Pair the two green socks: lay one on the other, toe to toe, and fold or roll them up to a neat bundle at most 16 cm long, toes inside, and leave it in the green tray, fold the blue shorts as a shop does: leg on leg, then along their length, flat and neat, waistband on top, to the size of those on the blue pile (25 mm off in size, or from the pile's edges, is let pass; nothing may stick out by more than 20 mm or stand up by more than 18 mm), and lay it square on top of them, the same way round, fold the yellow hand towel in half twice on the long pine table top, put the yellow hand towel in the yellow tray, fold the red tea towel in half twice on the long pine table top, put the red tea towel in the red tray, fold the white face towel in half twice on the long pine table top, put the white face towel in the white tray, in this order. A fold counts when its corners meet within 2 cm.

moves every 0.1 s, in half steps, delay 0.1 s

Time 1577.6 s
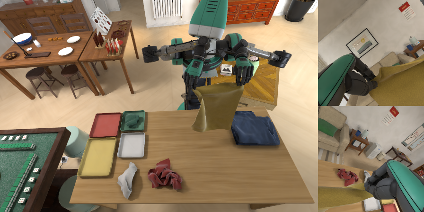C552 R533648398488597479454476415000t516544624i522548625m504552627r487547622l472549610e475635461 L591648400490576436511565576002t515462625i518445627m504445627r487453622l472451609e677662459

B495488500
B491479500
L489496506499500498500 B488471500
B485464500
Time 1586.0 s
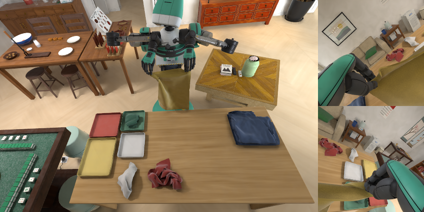C552 R470671460490597479458477412000t516544624i522548625m504552627r487547622l472549610e405637521 L531671461494593464514537592002t515462625i518445627m504445627r487453622l472451609e616667513

R499526458502500499500e508508486 L502526459502500499500e499510498
R499526458502500499500 L502526459
R499522458501500497500 L499522458
R499524458 L499526458500500500500
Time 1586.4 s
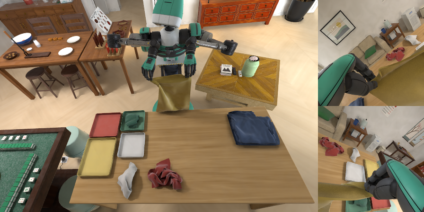C552 R470677451491598481458479412000t516544624i522548625m504552627r487547622l472549610e407638518 L531676452495593465514536592002t515462625i518445627m504445627r487453622l472451609e616669512

R499522458502500499500 L499524458
R498522456502500499500 L501522457
R498522456502500499500 L500520455502500499500
R498520456501500497500 L500522455
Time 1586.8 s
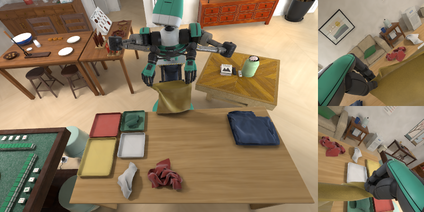C552 R470682442491598483457481412000t516544624i522548625m504552627r487547622l472549610e409641514 L531681442495594465514535592002t515462625i518445627m504445627r487453622l472451609e614672511

R498520456e516506486 L499522458
R499522458502500499500e516504486 L499522458e490506491
R499522458 L499522458
R500524460 L502522459
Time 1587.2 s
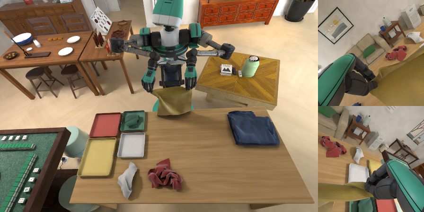C552 R470687433492599485457483411000t516544624i522548625m504552627r487547622l472549610e412643511 L531686433495594466515534593002t515462625i518445627m504445627r487453622l472451609e611674509

R499526462 L501528461
R499528462 L499528462
R498528460 L501528461
R500530460 L501528461
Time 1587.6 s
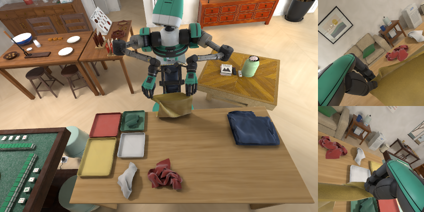C552 R470692424492599485457483411000t516544624i522548625m504552627r487547622l472549610e416646507 L531692425495594466515534593002t515462625i518445627m504445627r487453622l472451609e609676507

R501530461 L501530461
R501532461e520510486 L499532464
R499530462 L499532464e486508492
R499530464 L501532463
